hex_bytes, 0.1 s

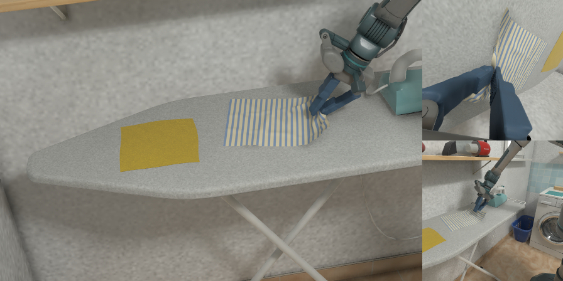R 192 835 1258, -51 86 5, -86 -51 9, 2. Camera 1749, -4 58 81, 100 7 0

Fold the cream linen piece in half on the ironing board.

7F988A7BE8948187ECFEB
